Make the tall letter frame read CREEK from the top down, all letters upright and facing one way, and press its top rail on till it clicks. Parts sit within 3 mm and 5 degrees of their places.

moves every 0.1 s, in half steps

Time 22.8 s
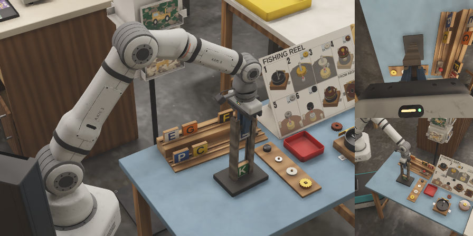C539 R542797603500600500447500585012e467695569

R500526500
R500524500500500500514
R500514500500500500510
R500506500
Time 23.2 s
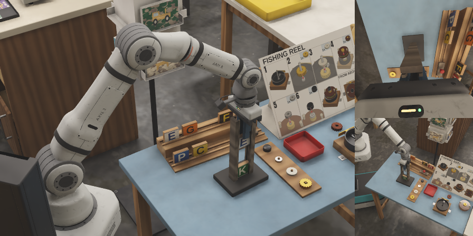C539 R542801603500600500447500585021e469696569

hold
hold
hold
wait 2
R490494515
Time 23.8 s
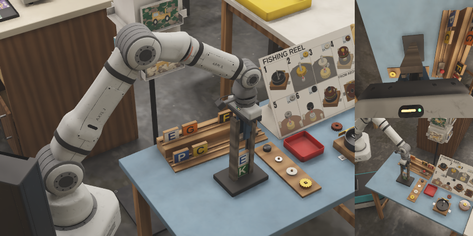C539 R542801603500600500447500585022e469697569

R477490533
R456490557500502500500
R438496566500504500505
R422510566500506500500
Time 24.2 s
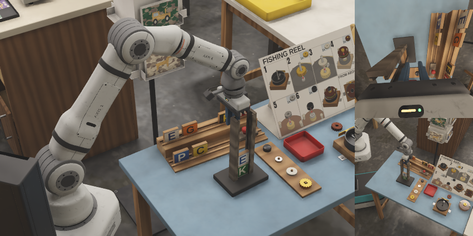C539 R532800615500600500449500586026e464695573

R411522558500506500504
R404532553500506500500
R403534552500506500500
R403534552500506500500
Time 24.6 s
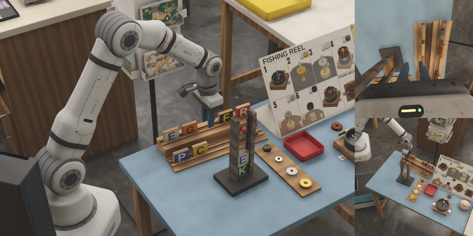C539 R513807626501600499453501588026e457692579

R406534552501506502503
R406534552501506502500
R407536551500506500504
R416544547500506500500
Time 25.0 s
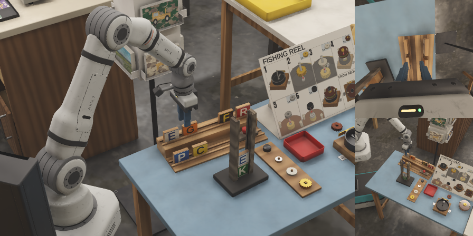C539 R494814637501600499457501590030e450692585

R429550542
R451544532
R468530520
R484516509
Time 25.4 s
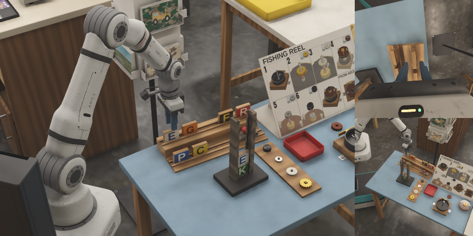C539 R485822643500600499458501591030e448695592

hold
hold
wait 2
R500516500
R500532500
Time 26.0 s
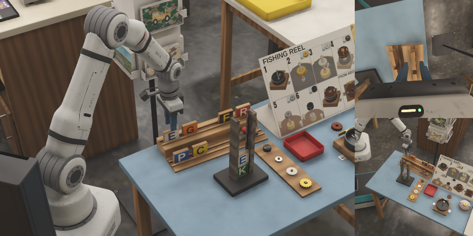C539 R484823643500600500458500591030e448695593

R500540500
R500534500
R499520498
hold
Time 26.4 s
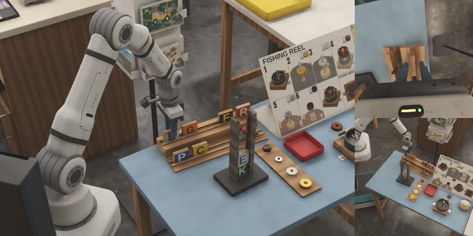C539 R484830643500600499458501591030e450699596

R500500500
R500500500502500499470
hold
hold
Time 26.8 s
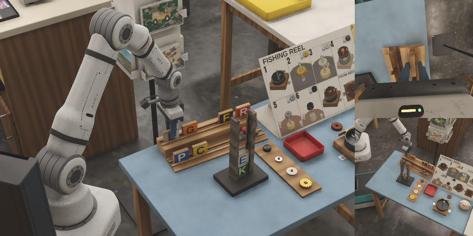C539 R484830643500600500458500591017e450699596

hold
hold
hold
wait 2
R500478500
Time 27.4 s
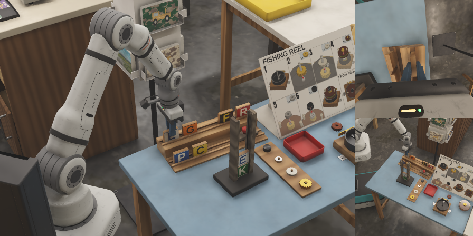C539 R484830643501600500458500591012e450699596

R500456500
R505426497
R510408492
R520394487498498501500
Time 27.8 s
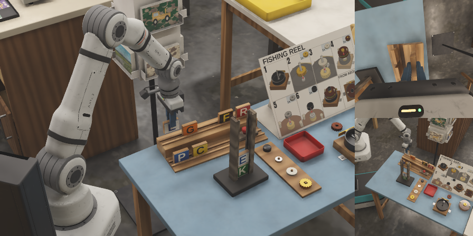C539 R485817642501600500458500591012e446692590

R530392479498496501500
R542398472
R552406466500496500500
R564418458500496500500
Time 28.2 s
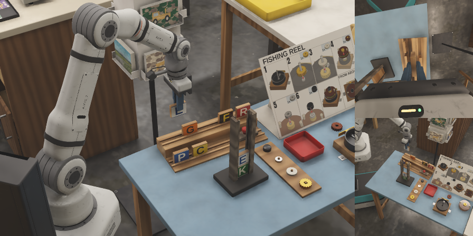C539 R493796637500600500455500589012e443686579

R573426450500496500500
R580440446500496500500
R584448444500496500500
R587454442498496501500
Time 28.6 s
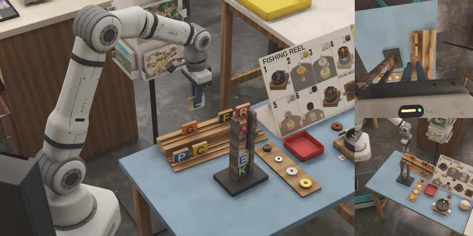C539 R509783626500600501453499588012e445684572

R588456440497496499500
R590458439499496498500
R588460440499496498500
R587460442500496500500
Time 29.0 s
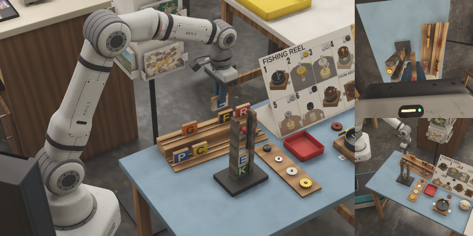C539 R526774614500600500450500587012e452686568

R584464444500496500500
R569476455500496500500
R550492466499496498500
R525506484
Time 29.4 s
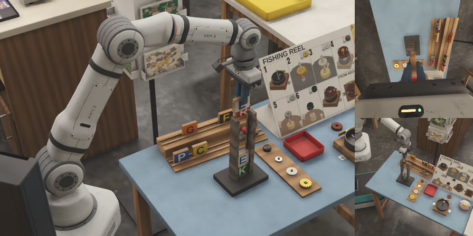C539 R541769604500600500447500585012e459689565

R509510495
R500508500
R500506500
hold
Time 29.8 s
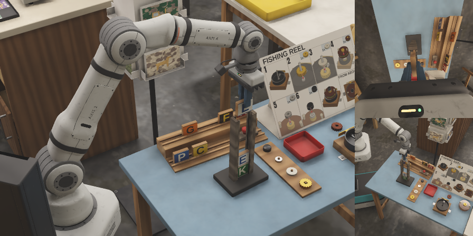C539 R542771604500600500447500585012e460690566

hold
hold
R499510498
R499522498
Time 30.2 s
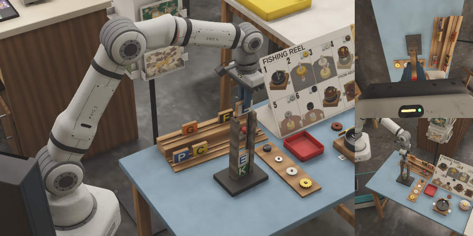C539 R542773603500600500447500585012e460690566

R500532500
R500534500
R500548500
R500560500
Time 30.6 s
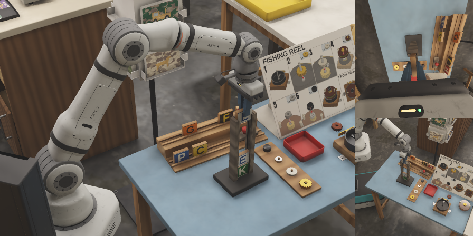C539 R542781603500600500447500585012e462691566

R500568500
R500568500
R500558500
R500544500
